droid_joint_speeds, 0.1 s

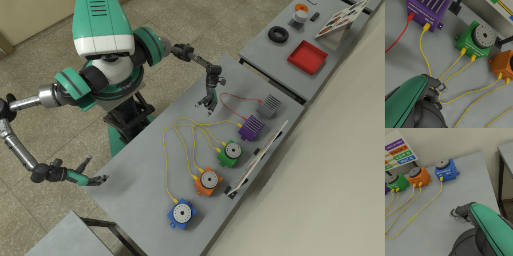R joints 94 119 -95 120 135 -57 12, 327 -352 190, -14 81 -57, 96 -4 -29, 96, tips 15 -12 123, 21 106 124, 4 106 125, -13 107 122, -28 104 102. L joints 11 52 10 121 78 -88 94, 444 238 176, 3 -88 -47, -57 -40 72, 61, tips 15 5 125, 15 -98 125, 6 -43 74, -10 -40 66, -22 -39 59. Torso joints 258. Base. Camera 763 -295 1207, -25 36 -90, 71 70 9

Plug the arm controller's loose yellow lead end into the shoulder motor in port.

[0.00, 0.00, 0.00, 0.00, 0.00, 0.00, 0.00, 0.00, 0.000, 0.000, 0.000, 0.000, 0.000, 0.000, 0.000, 0.000, 0.000, 0.000, 0.000, 0.000, 0.000, 0.000, 0.000, -0.74, -0.20, 0.94, 0.17, 0.22, -0.06, -1.09, 0.37, 0.000, 0.000, 0.000, 0.000, 0.000, 0.000, 0.000, 0.000, 0.000, 0.000, 0.000, 0.000, 0.000, 0.000, 0.000, 0.000, 0.000, 0.000, 0.00]
